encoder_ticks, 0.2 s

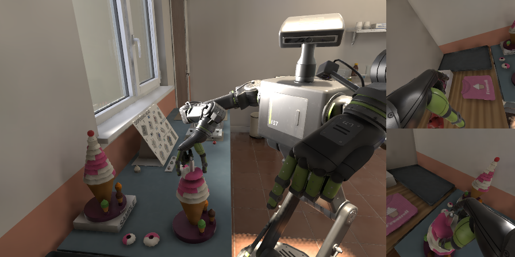R joints 67 38 -69 128 38 -93 106, 460 -65 238, 14 39 -91, 94 -34 0, 49, tips 15 3 124, 15 89 125, 6 45 63, -10 43 55, -22 42 50. L joints 75 66 -33 101 83 -95 27, 472 353 416, -1 -18 -98, -100 8 0, 72, tips 15 12 123, 15 -106 124, 7 -43 74, -10 -40 66, -22 -40 59. Torso joints 450. Base. Camera 764 545 648, -43 -83 -35, -88 47 -4
2812,2478,1267,3502,2477,993,3256,49,15,3,124,15,89,125,6,45,63,-10,43,55,-22,42,50,2897,2804,1668,3197,2990,965,2357,72,15,12,123,15,-106,124,7,-43,74,-10,-40,66,-22,-40,59,450,0,0,2048

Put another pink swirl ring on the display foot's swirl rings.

2803,2481,1256,3500,2462,1005,3259,34,16,19,124,16,73,125,6,44,63,-10,44,55,-21,42,51,2898,2803,1668,3196,2990,964,2357,71,15,13,123,15,-107,124,7,-43,74,-10,-40,66,-22,-40,60,449,0,0,2048
